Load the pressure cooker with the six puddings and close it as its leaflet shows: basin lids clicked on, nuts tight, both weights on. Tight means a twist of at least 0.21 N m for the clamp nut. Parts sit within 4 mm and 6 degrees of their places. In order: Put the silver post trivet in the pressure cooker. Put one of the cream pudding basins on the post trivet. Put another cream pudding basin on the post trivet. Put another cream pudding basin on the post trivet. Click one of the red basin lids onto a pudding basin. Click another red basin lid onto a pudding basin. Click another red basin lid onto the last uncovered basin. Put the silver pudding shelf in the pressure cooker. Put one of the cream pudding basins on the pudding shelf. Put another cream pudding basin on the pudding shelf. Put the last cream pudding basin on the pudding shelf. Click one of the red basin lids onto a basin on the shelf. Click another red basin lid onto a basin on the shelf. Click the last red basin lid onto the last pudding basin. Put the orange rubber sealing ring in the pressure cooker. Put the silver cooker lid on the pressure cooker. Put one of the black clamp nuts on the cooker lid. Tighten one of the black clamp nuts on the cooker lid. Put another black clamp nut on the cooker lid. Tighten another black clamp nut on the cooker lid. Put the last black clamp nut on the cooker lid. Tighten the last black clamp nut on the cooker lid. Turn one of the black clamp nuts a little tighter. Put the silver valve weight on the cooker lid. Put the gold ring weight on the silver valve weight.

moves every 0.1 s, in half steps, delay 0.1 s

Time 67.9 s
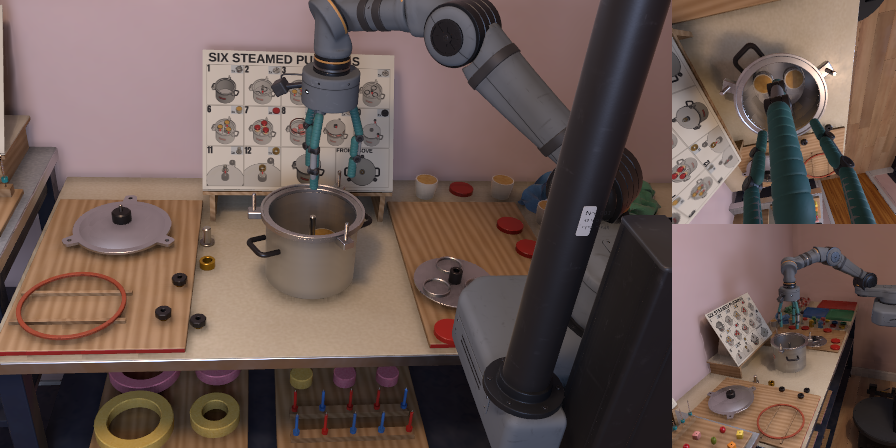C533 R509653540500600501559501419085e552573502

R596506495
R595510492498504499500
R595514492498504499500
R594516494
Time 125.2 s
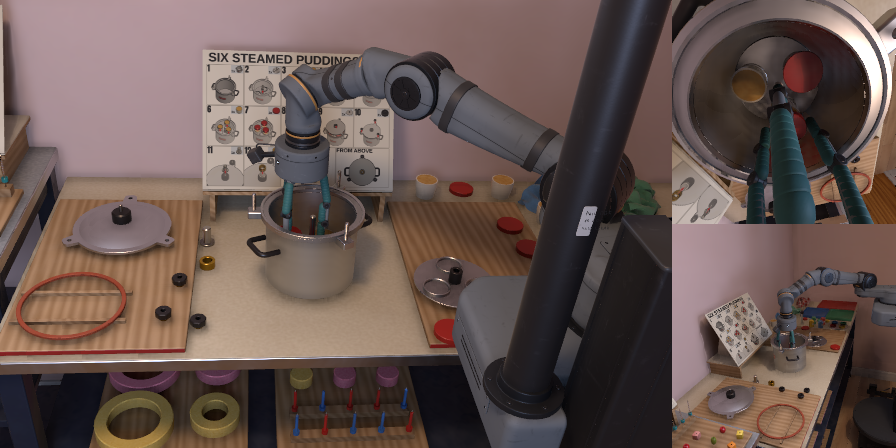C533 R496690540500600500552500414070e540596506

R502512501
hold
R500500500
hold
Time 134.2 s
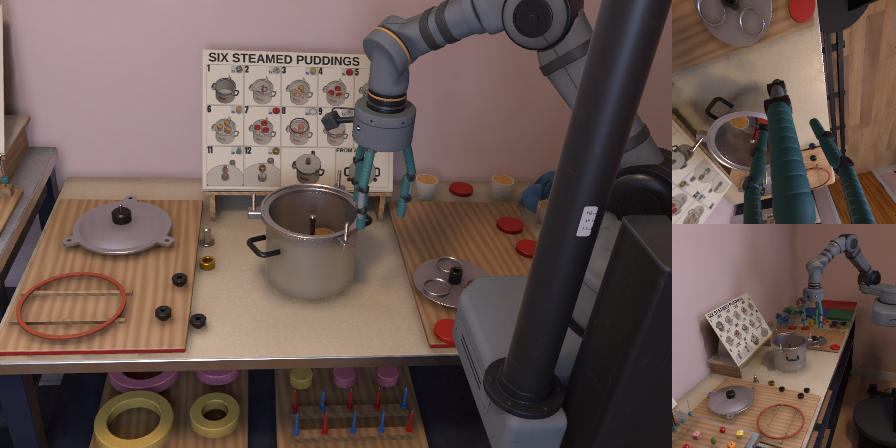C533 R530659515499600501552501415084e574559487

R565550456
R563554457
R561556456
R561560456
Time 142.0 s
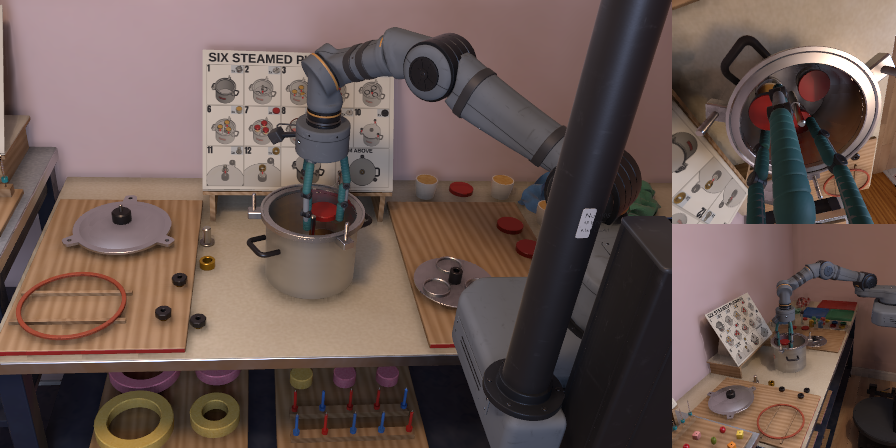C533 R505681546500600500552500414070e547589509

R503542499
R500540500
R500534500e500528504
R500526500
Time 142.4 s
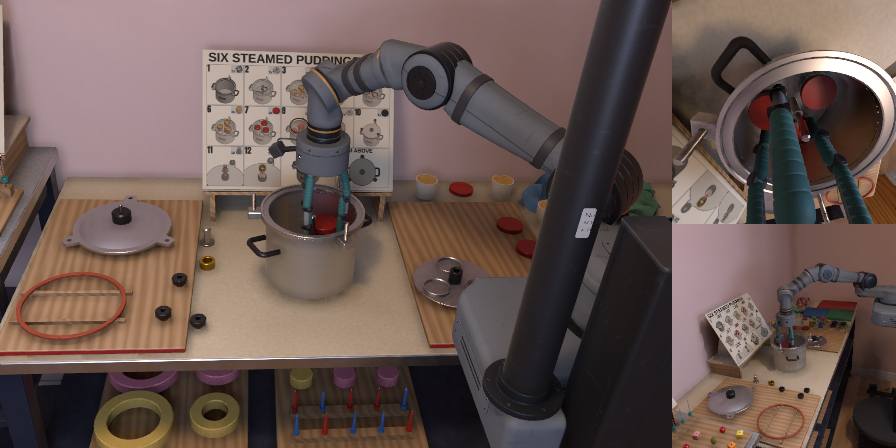C533 R505689546500600500552500414070e546594510

R502514501
hold
hold
hold
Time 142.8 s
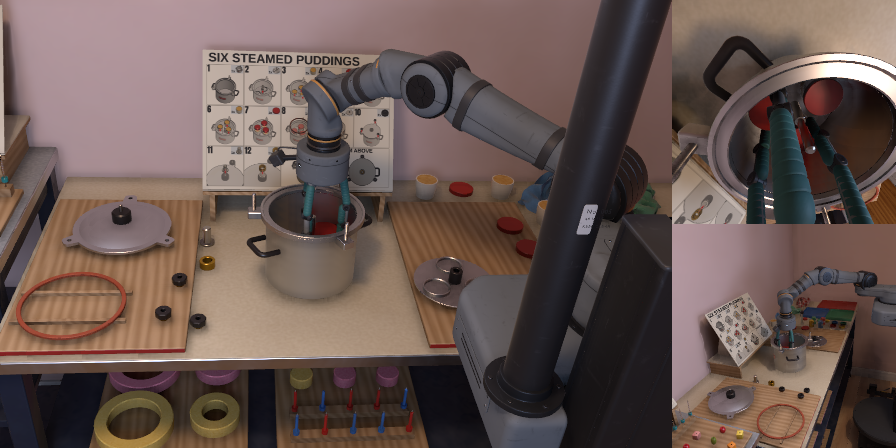C533 R505693546500600500552500414070e547597510

R500500500
R500502500
R497504501
R497504501
R500504500
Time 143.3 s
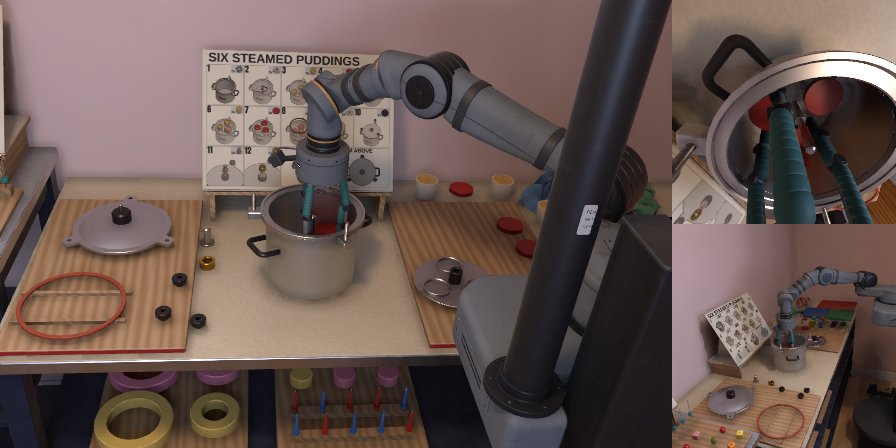C533 R505693546500600500552500414070e546597510

R502504501
R502504501
R500504500
R500504500
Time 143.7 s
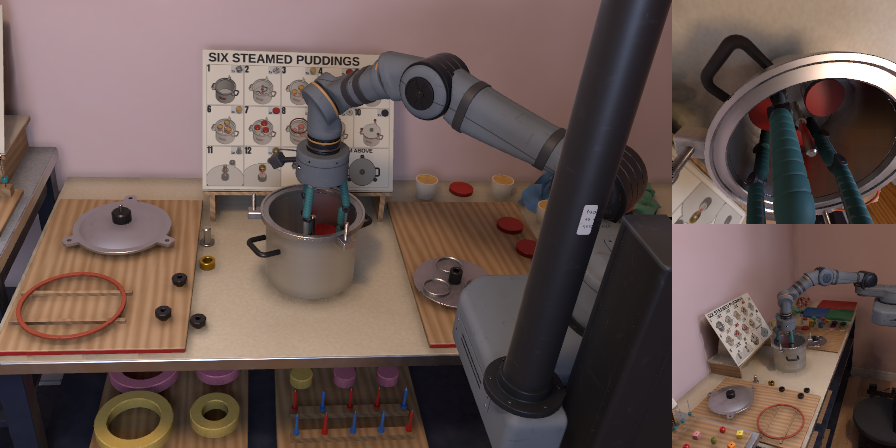C533 R505694546500600500552500414070e546597510

R500506500
R501508498
R500504500
R500502500
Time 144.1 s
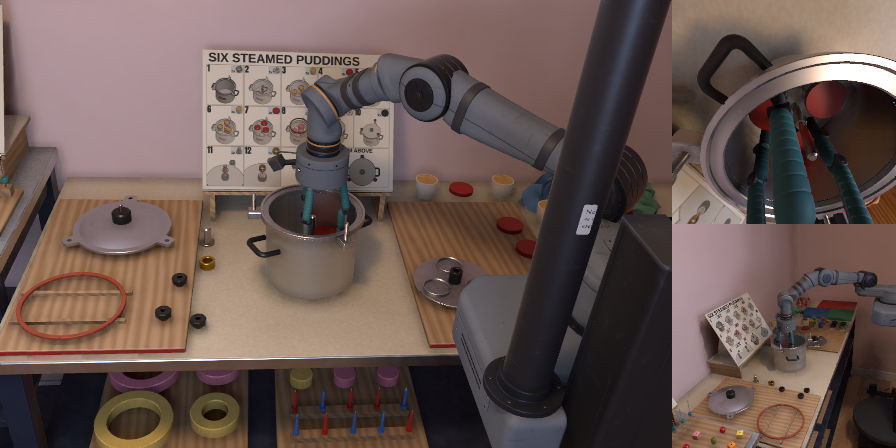C533 R505695546500600500552500415070e546598510

R500504500
R500504500
R500504500
R500506500
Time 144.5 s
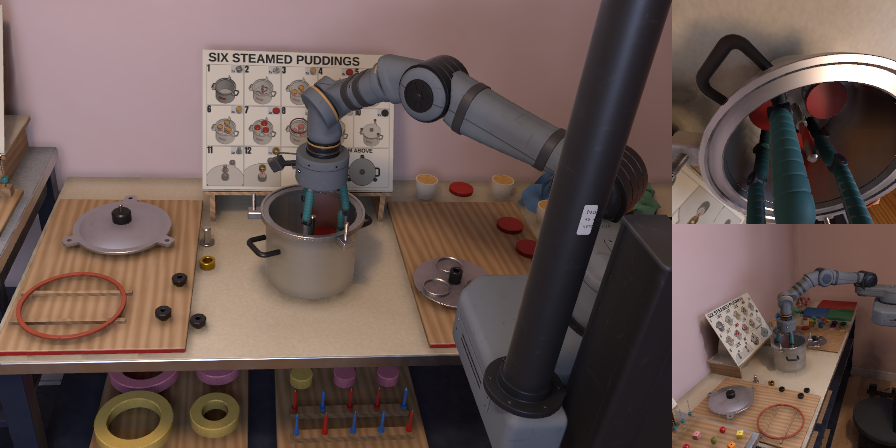C533 R505696546500600500552500414070e546598510

R500508500
R500500500
hold
hold
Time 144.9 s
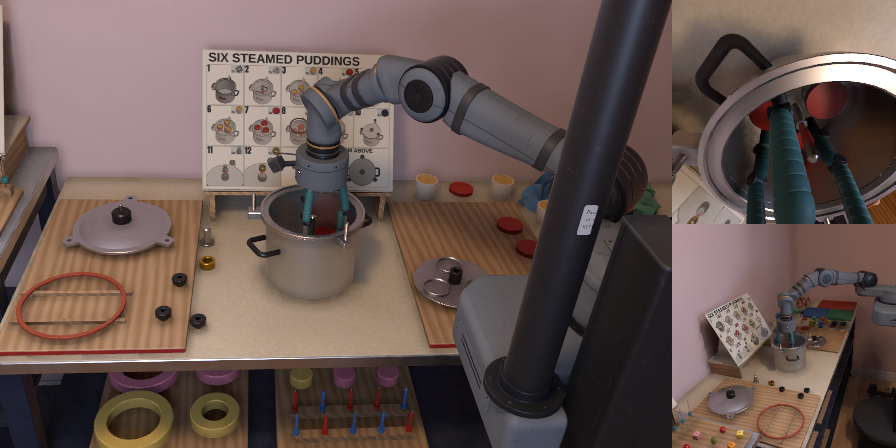C533 R505696546500600500552500414070e546599510

hold
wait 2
R500496500
R500494500
hold
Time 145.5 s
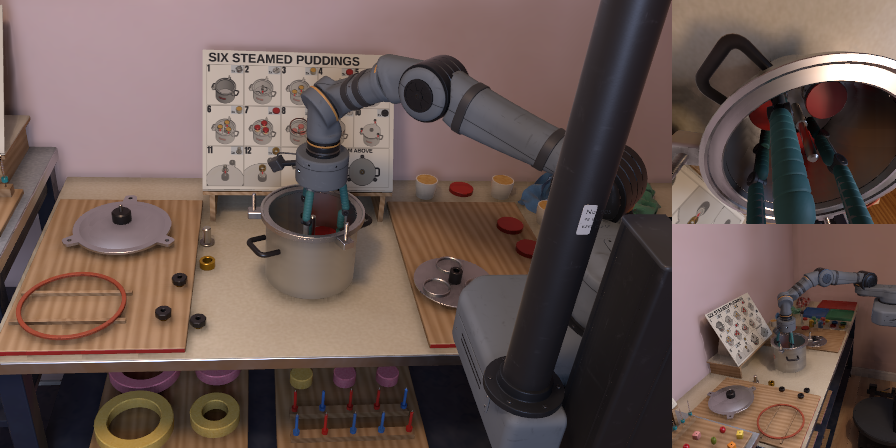C533 R505695546500600500552500414070e546598510

hold
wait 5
R500502500
R500506500
hold
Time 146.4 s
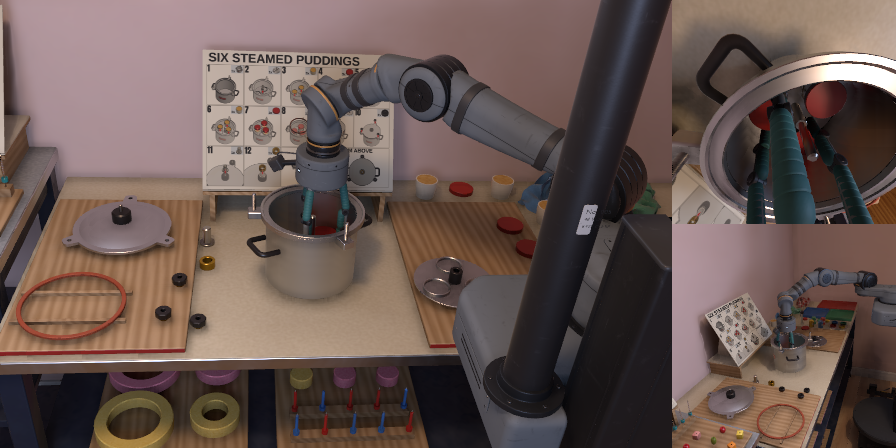C533 R505696546500600500552500415070e546598510

hold
R500500500500500500507
hold
hold
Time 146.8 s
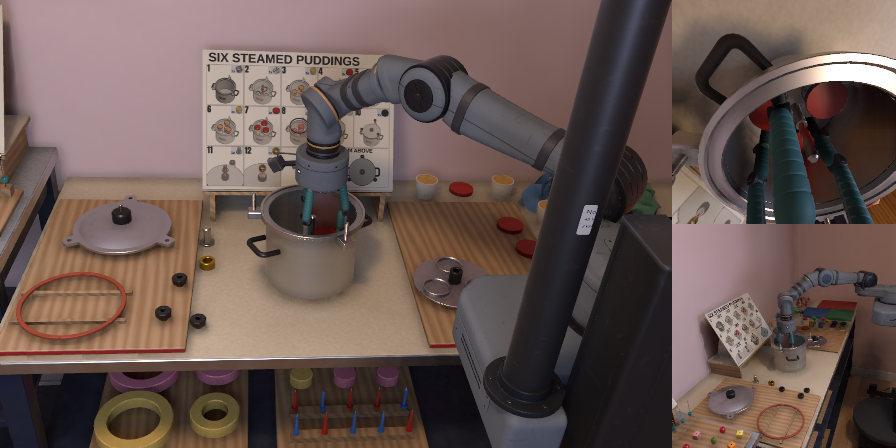C533 R505696546500600500552500414071e546598510

hold
hold
hold
R500486500
R500468500
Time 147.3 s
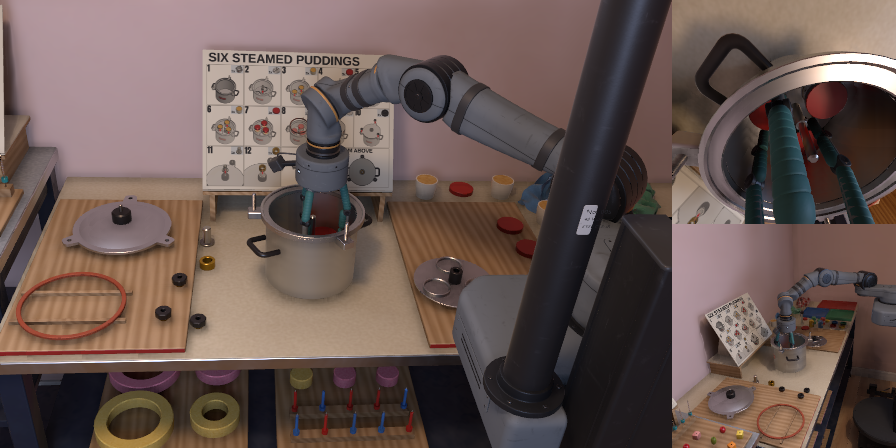C533 R505695546500600500552500414077e546598510

R502454501
R503450499
R500446500
R500446500
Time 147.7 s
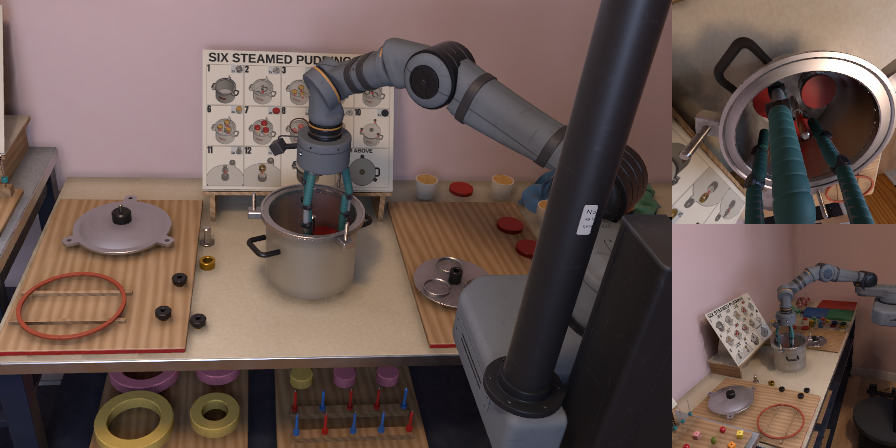C533 R505685546500600501552501415077e547592510

R500446500
R500444500
R498444499
R500448500
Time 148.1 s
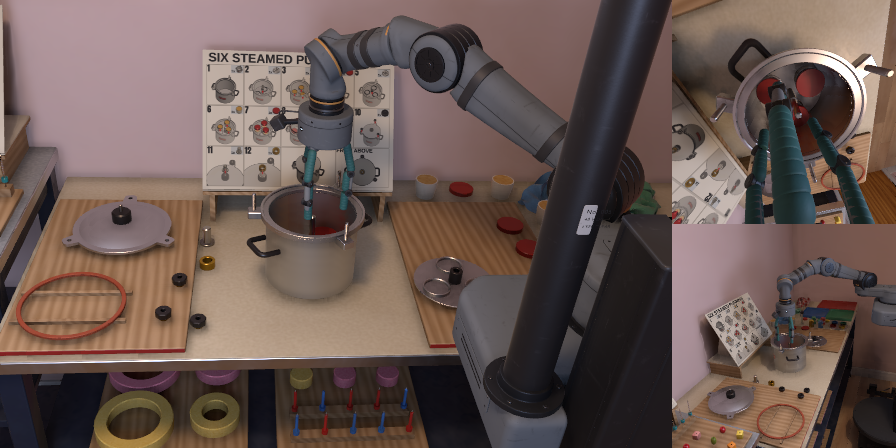C533 R505673546500600501552501414077e548585508

R500470500
R500490500
hold
hold
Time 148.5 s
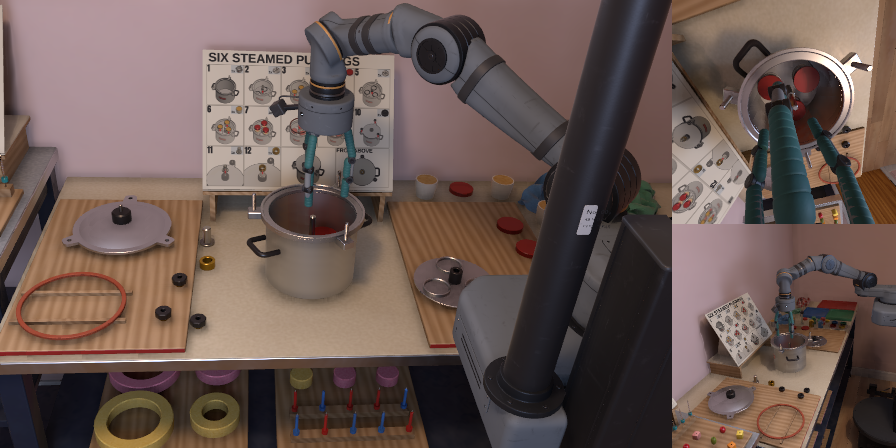C533 R505667546500600500552500414077e549582507

R500484500
R501466498500500500465
R510448498500498500500
R527444495500496500500
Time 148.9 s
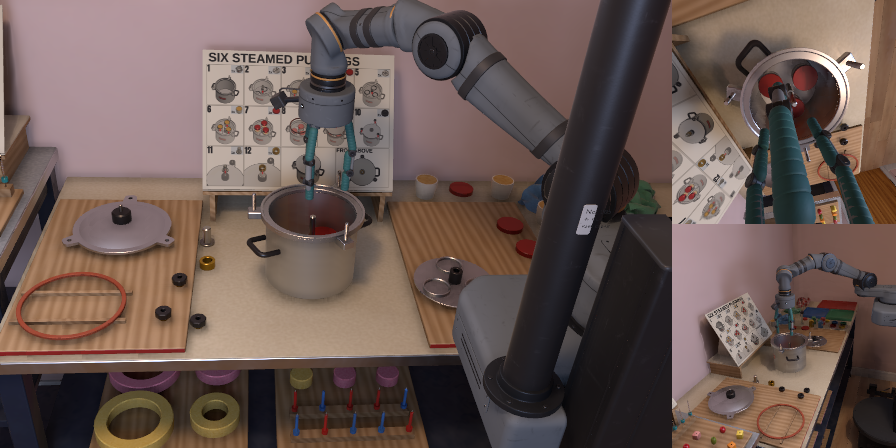C533 R506662546500600500552500415073e549580507

R554464493498490499500
R579490492498484499500
R591504495500482500500
R594508494498480499500e575476492
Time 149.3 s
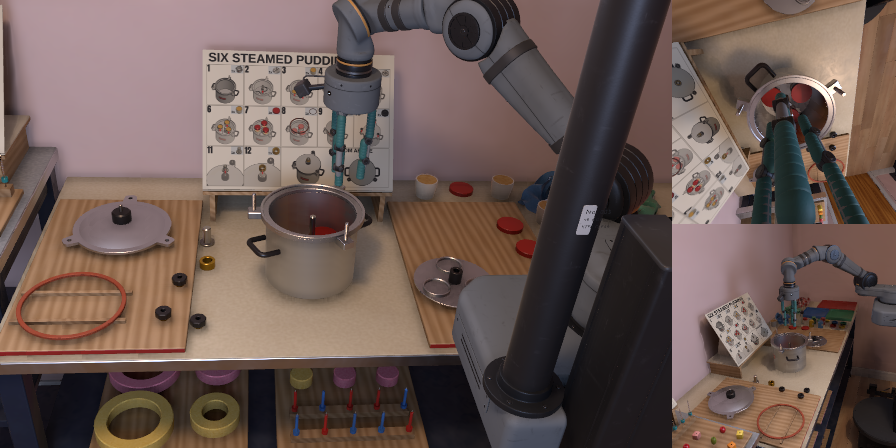C533 R519656545500600501560501420042e559571505

R591514490498480499500
R589520490498482499500
R587524486498482499500
R583528484498480499500
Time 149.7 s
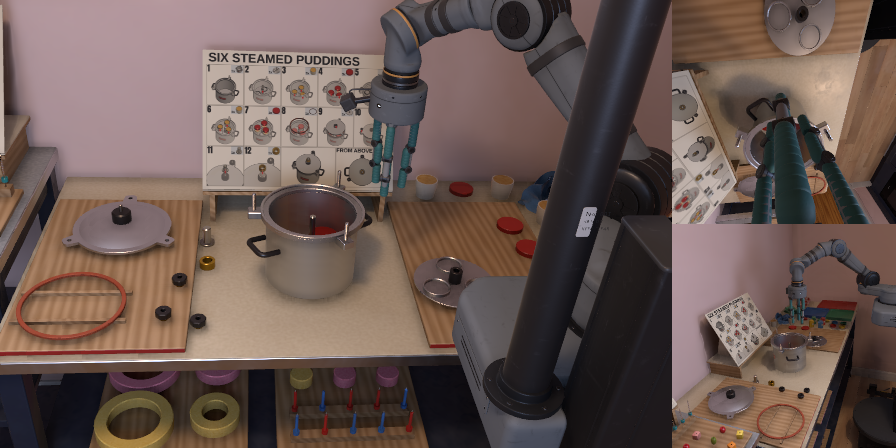C533 R539659542500600501571501429042e575565502

R580536481498480499500
R580542476500480500500
R577546477500480500500
R573546477498480499500
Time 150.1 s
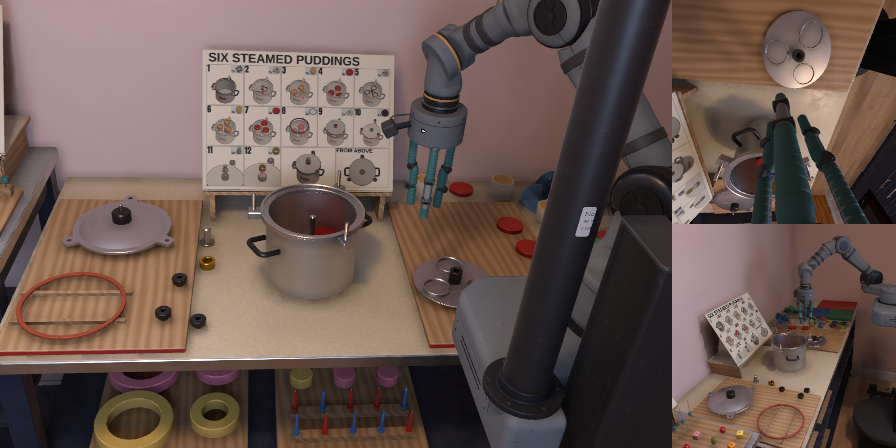C533 R557668538500600501581501442042e587563499

R569548477498482499500
R565550480500482500500
R550550484500486500500
R534550490500490500500e511526510
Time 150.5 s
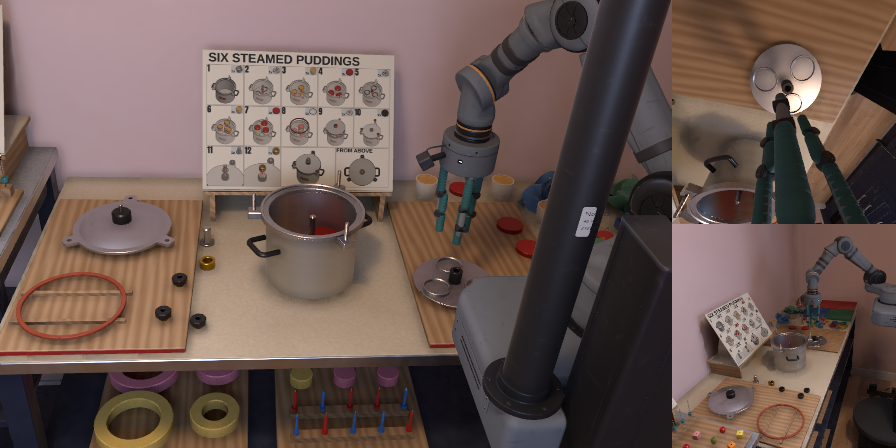C533 R572679533500600500589500454042e595563498

R516550494
R505544498
R501534498
R500524500
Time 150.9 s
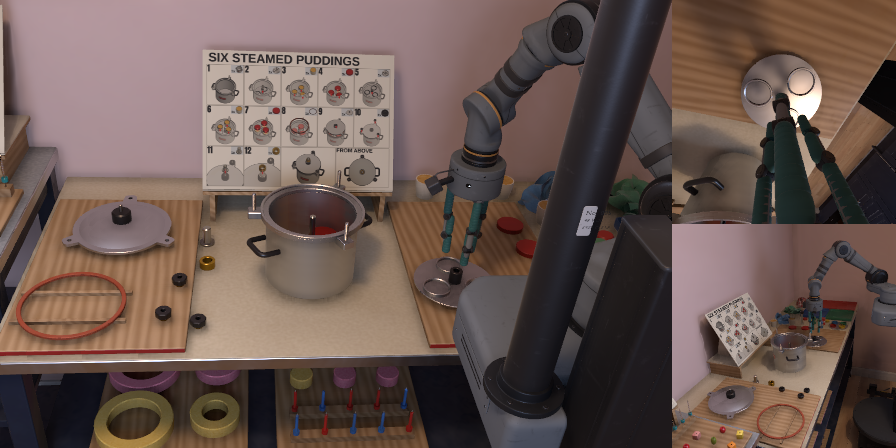C533 R575689532500600500590500457042e596569500

R500512500
hold
hold
R498514499
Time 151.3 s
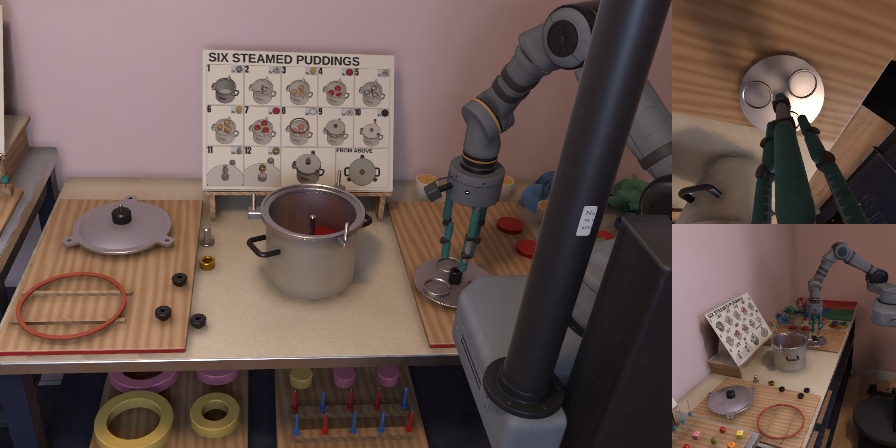C533 R575692532500600500590500456042e595571501

R496528498500500500492
R498534499
R500534500
R500530500500500500500
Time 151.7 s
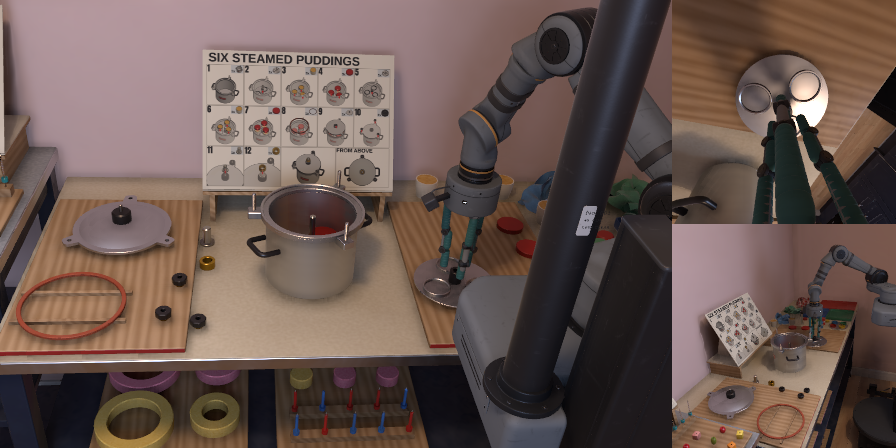C533 R575698531500600500590500457035e594574503

R500522500
R500512500
hold
hold
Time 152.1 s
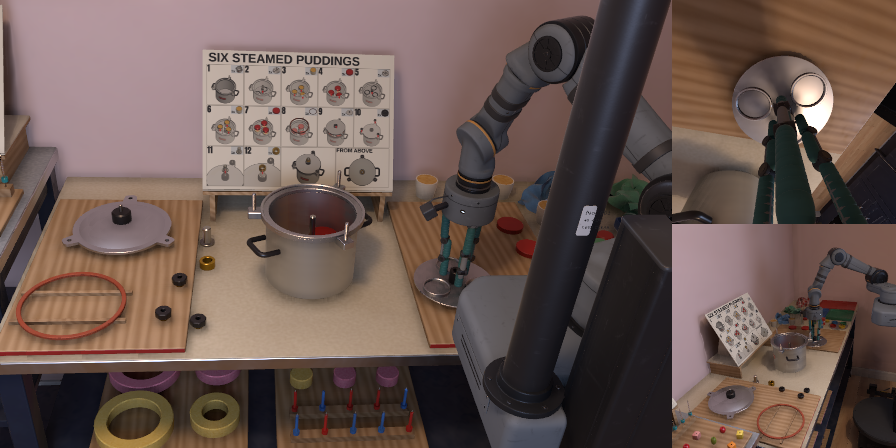C533 R575702531500600500590500456034e592578505

R500500500500500500488
hold
hold
hold
hold
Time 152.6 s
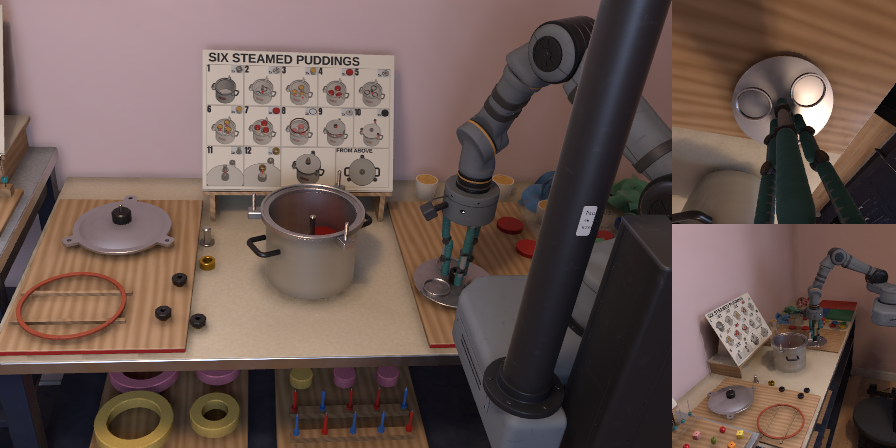C533 R575702531500600500590500456026e593578505

hold
R500500500500500500496
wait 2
R500486500
R500472500
R501468498
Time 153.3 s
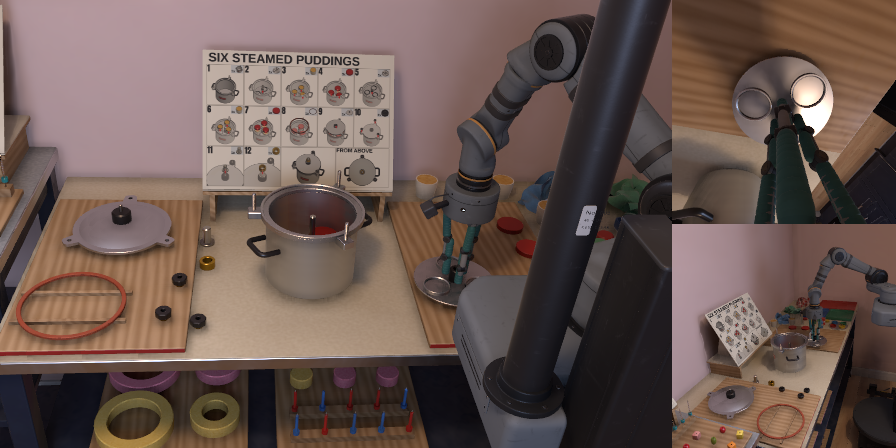C533 R575700531500600500590500456026e593577505

R501472498
R500484500
hold
hold
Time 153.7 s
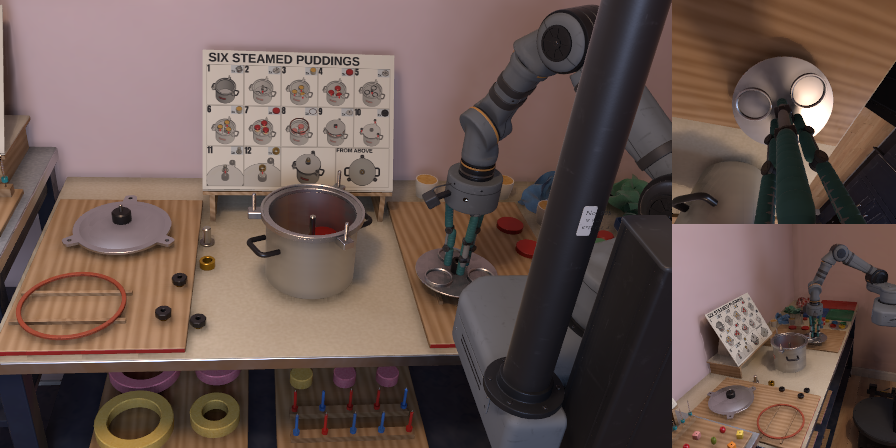C533 R575695531500600500590500456026e594573503

hold
R494482499
R488462501
R484446501
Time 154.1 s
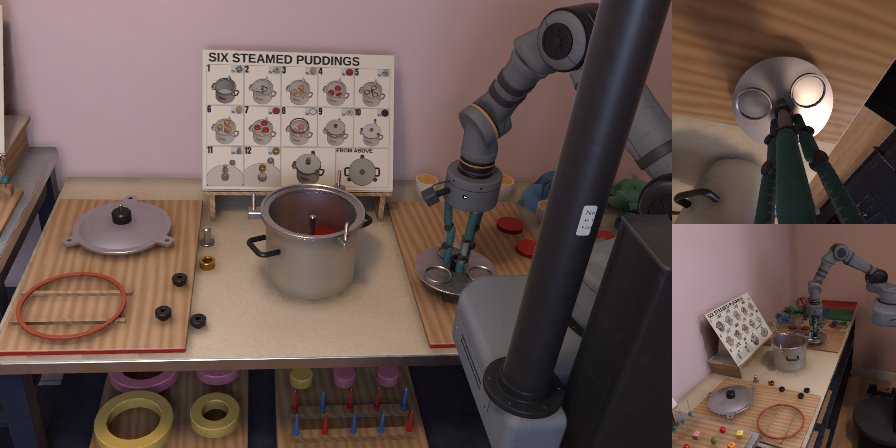C533 R574693531500600500590500456026e594572502

R479434501
R477424502
R476420504
R474418503
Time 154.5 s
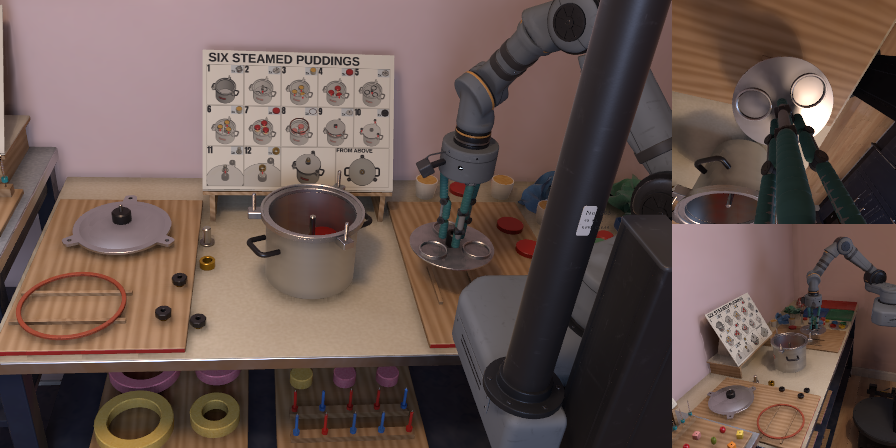C533 R569677532500600500590500456026e595564498

R473420505
R464424505
R454430507
R443442508501510498500
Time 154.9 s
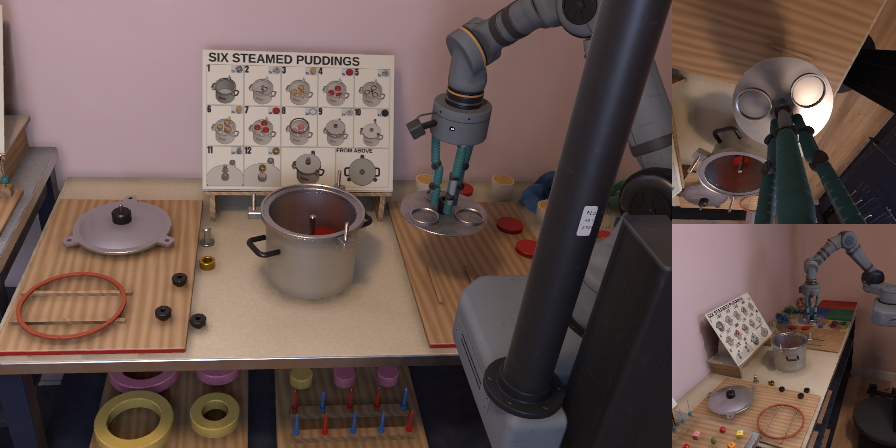C533 R562660533500600500590500456026e595557493

R431456509500518500500e464508505
R422472509500522500500
R418486509500524500500
R415496510502524501500
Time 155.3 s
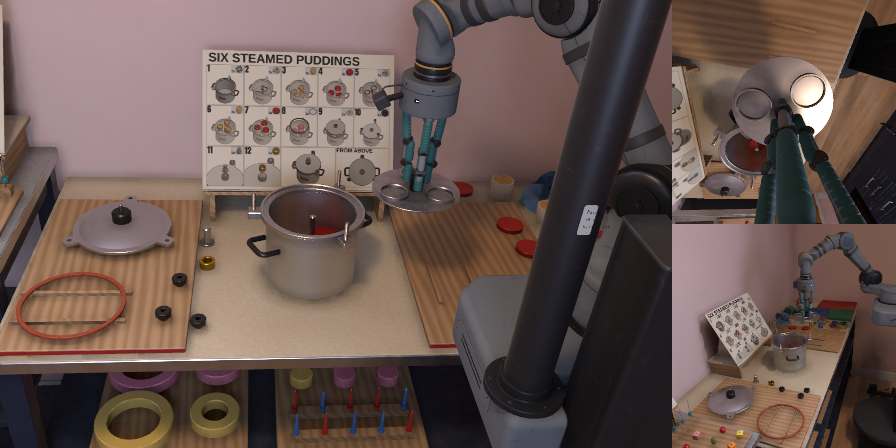C533 R547651535500600499583499444026e586557494

R414500512502522501500
R417500511502522501500
R417500511502522501500
R416500509502522501500
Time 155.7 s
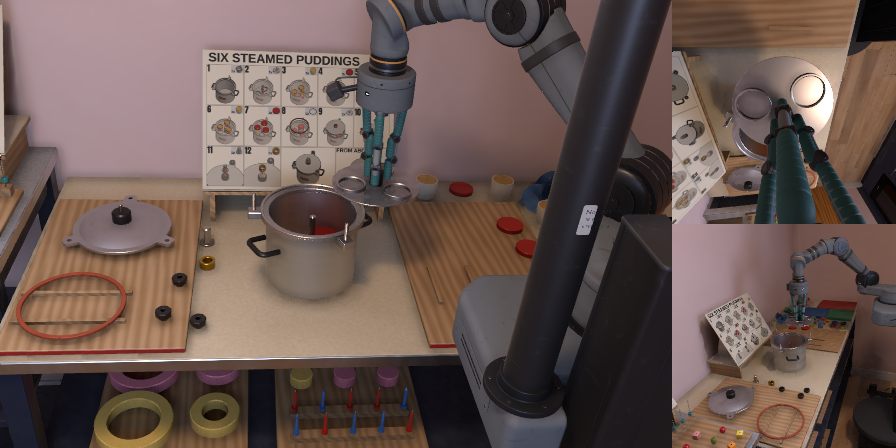C533 R528651538501600499572499430026e572563499

R417500507502522501500
R415500510502522501500
R416504513502522501500
R437520512502516501500
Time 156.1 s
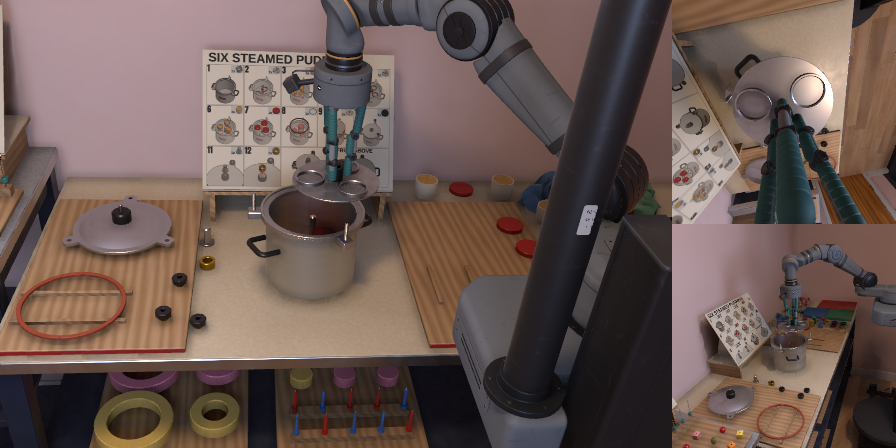C533 R510651540501600499558499419026e556570502

R459538507502510501500
R484544506
R499542502
R503534499
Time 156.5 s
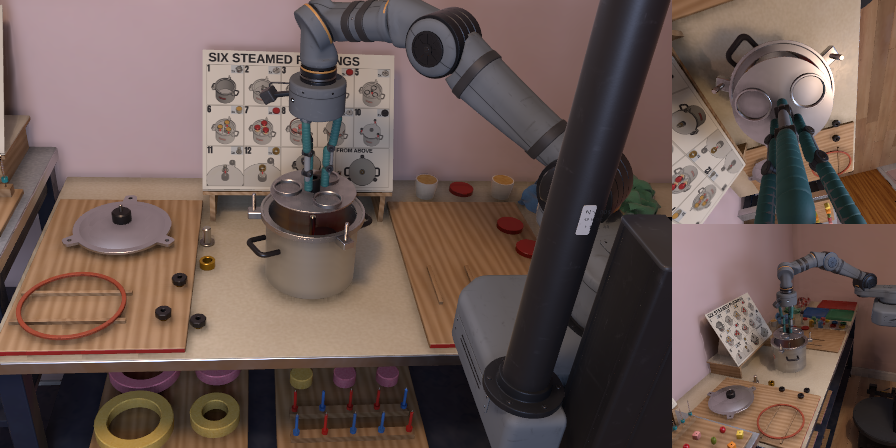C533 R502660542501600500553499415026e546578504

R501526498
R499512497
hold
hold
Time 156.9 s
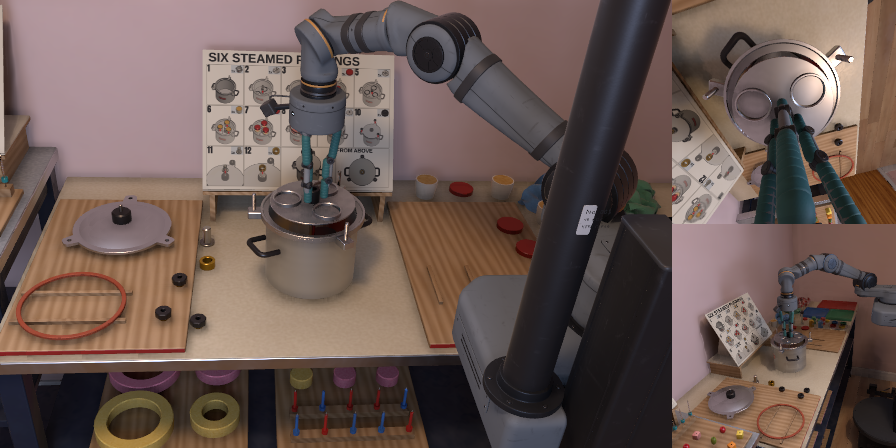C533 R502665541500600500553500415026e546580505

hold
R503508499
R504514500
R504516500
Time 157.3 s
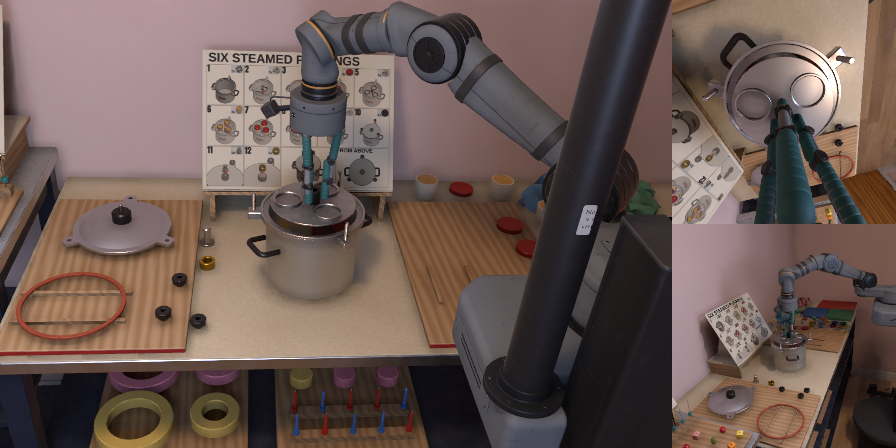C533 R502666541501600500553500415026e547580505

R503516499
R501516498
R498512499
R500506500
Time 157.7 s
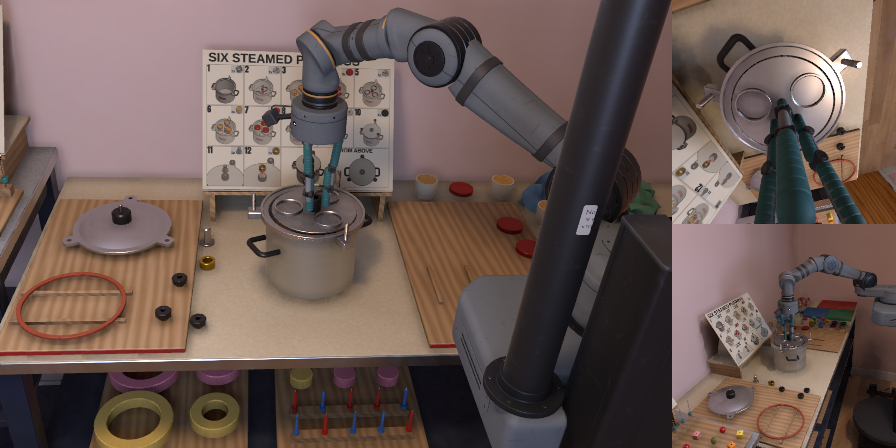C533 R503670541501600500553500415026e547582505

R500502500
hold
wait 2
R498500499
R498502499
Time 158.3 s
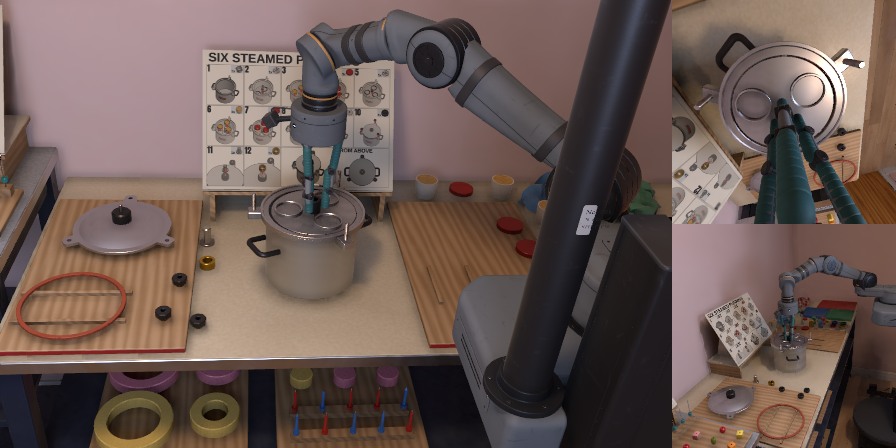C533 R502670541500600500553500415026e547582505

R500504500
R500504500
R500504500
R500504500
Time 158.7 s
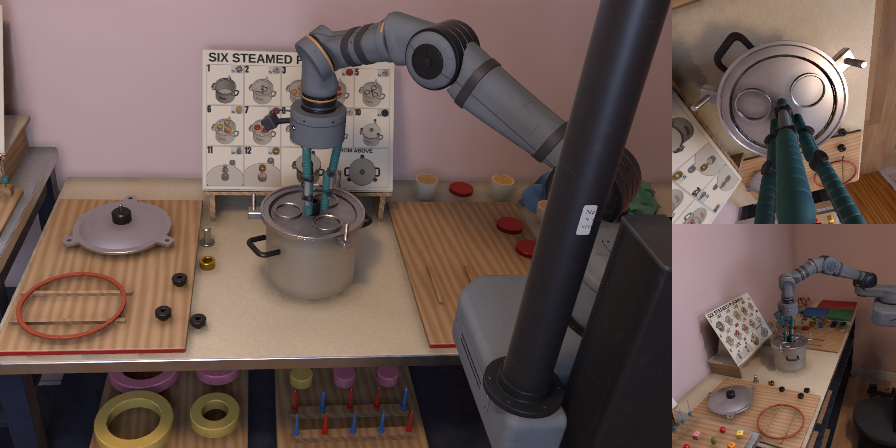C533 R502671541500600500553500415026e547583505

hold
R501502498e504508500
R501502498
R500504500
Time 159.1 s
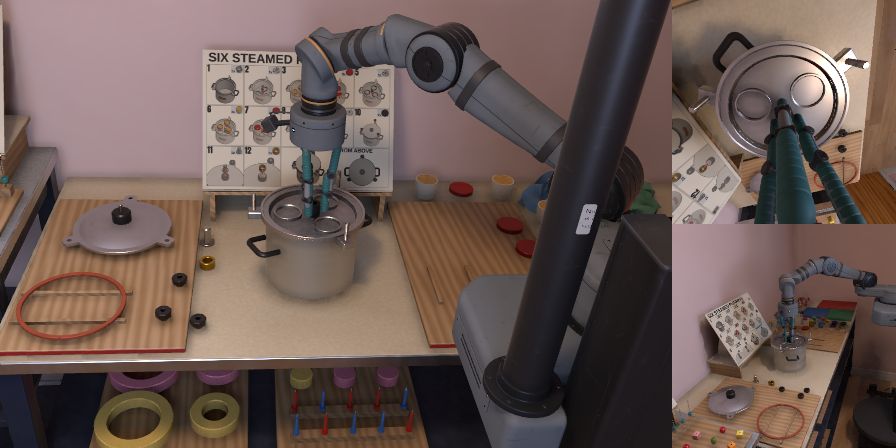C533 R502672541501600500553500415026e547584505

R500504500
R500504500
R500504500
R500504500
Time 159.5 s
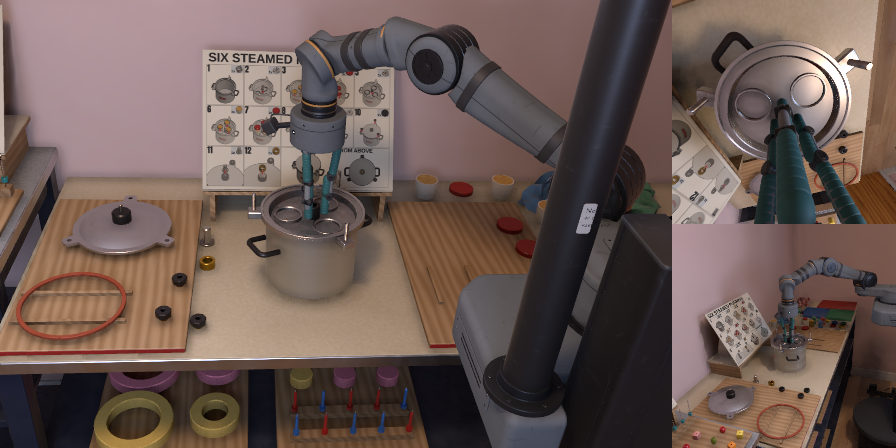C533 R502674541501600500553500415026e547585505

R498506499
R498510499
R501510498
R501510498
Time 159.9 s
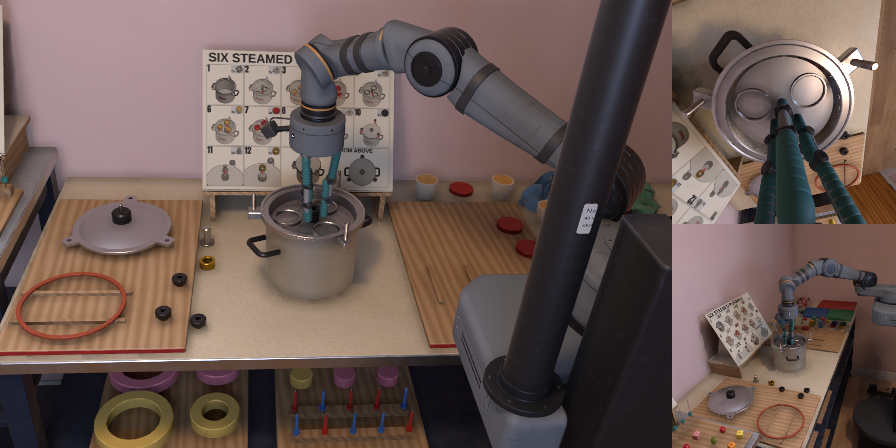C533 R502676541500600500553500415026e547586506

R500510500
R500510500
R500510500
R502510501
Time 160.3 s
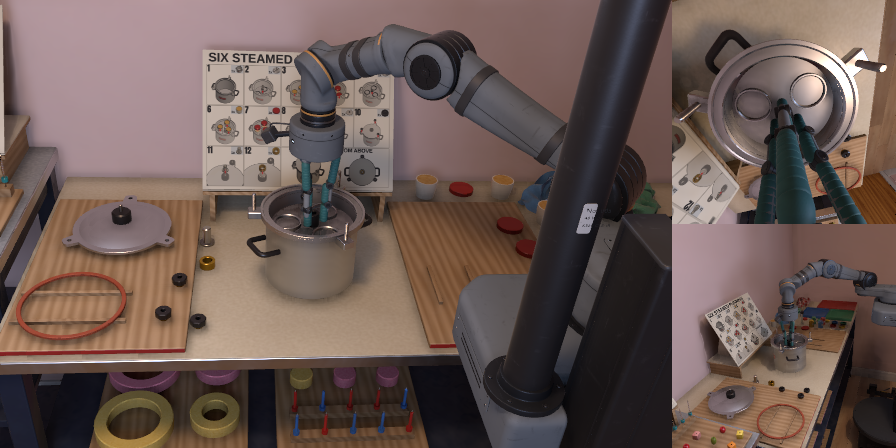C533 R502678541501600500553500415026e546587506

R502510501
R502510501
R500510500
R500508500
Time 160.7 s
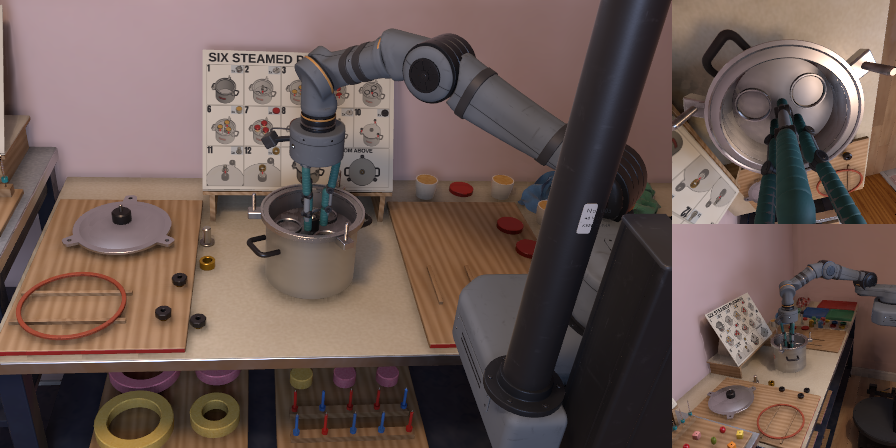C533 R502681541501600500553500415026e546589506

R500508500
R500510500
R500510500
R502510501
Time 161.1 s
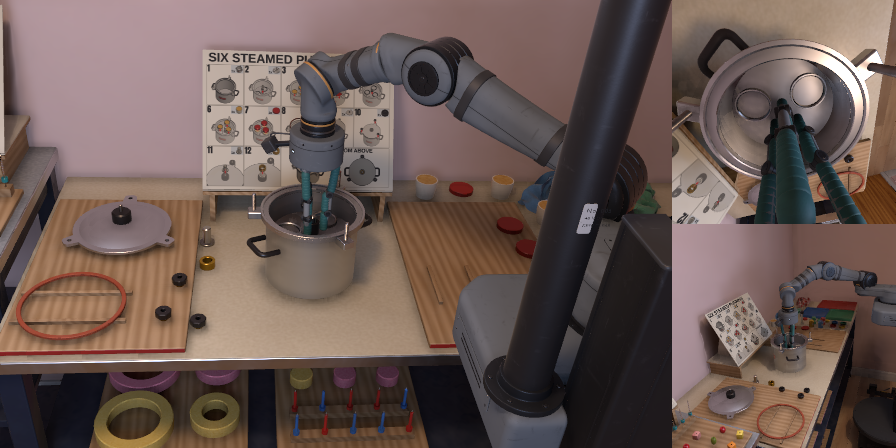C533 R502683541501600500553500415026e546590506

R502510501
R500510500
R500508500
R500506500
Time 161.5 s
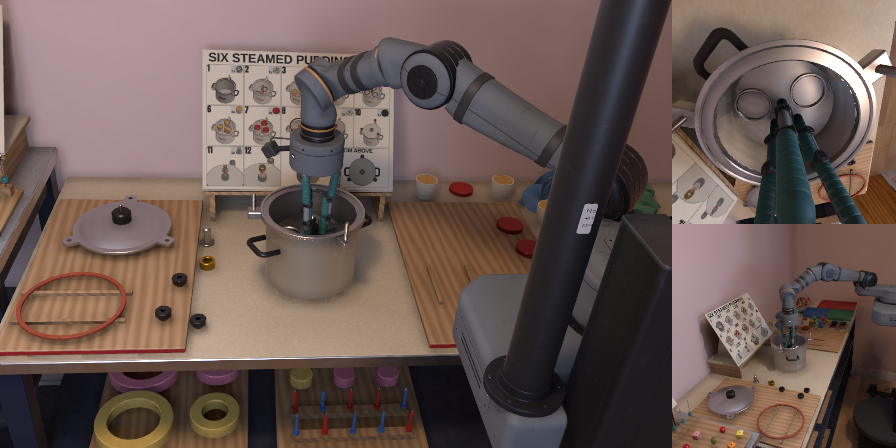C533 R502686541500600500553500415026e546591507

R500504500
R500504500
R500504500
R498504499
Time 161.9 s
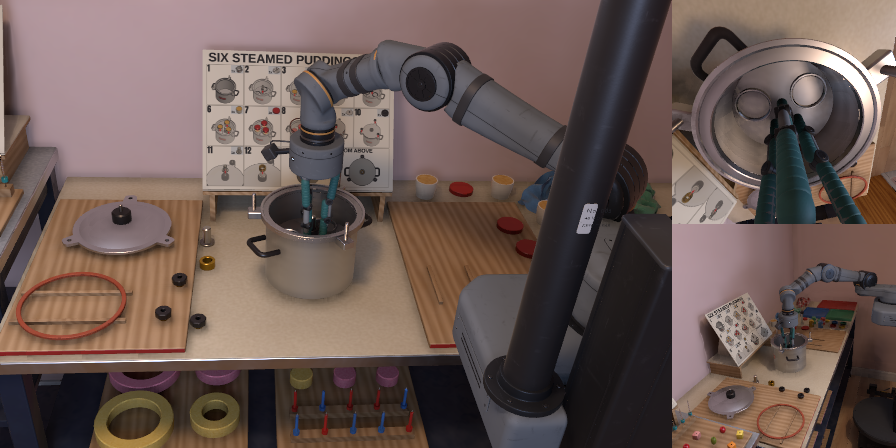C533 R502687541500600500553500415026e546592507

R499504497
R499504497
R500498500
hold
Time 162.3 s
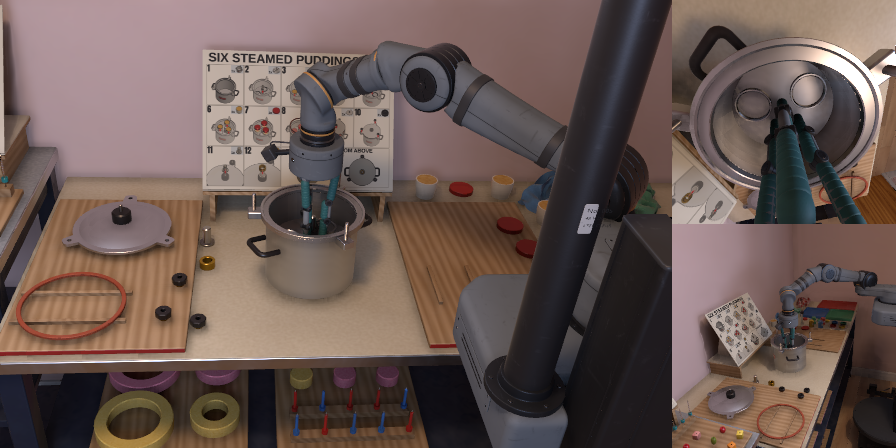C533 R502687541500600500553500415026e545593507

hold
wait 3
R501500498
hold
hold
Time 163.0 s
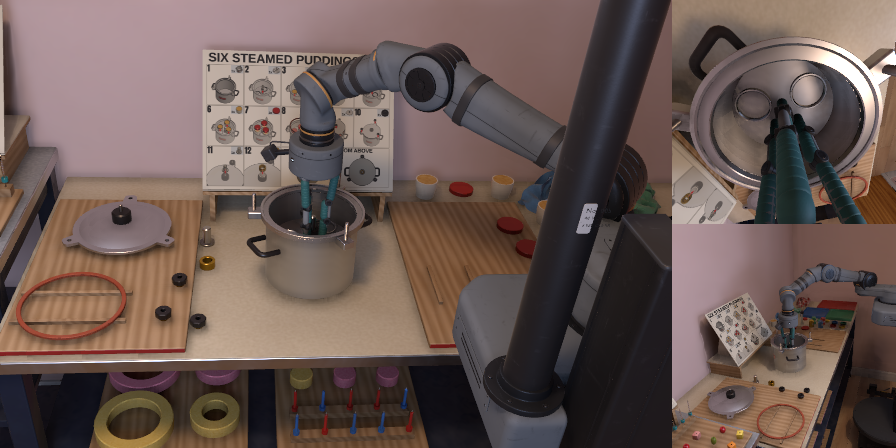C533 R502687541500600500553500415026e545592507

R500500500
R500502500500500500515
R500502500500500500510
hold
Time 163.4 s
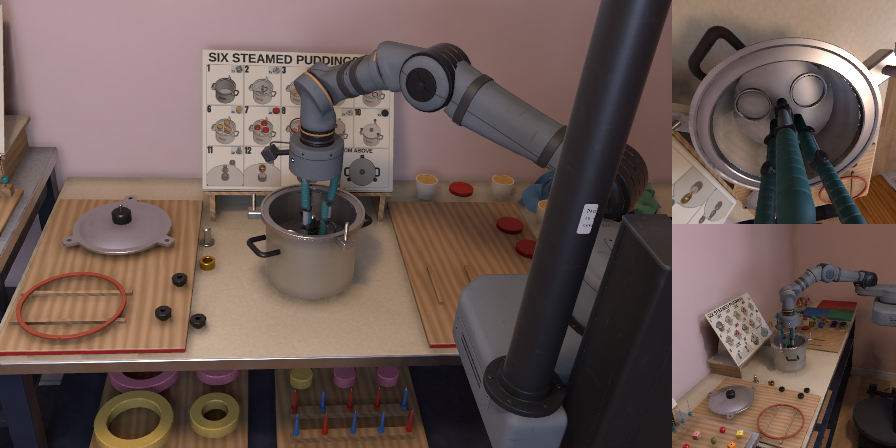C533 R502687541500600500553500415030e545592507

hold
hold
hold
R500484500
R500470500
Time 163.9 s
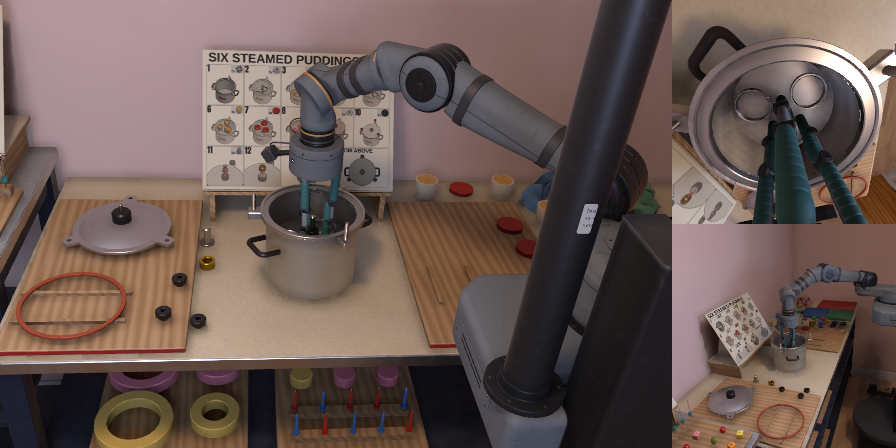C533 R502687541500600500553500415036e545593507

R500458500
R503450499
R503448499
R502448501
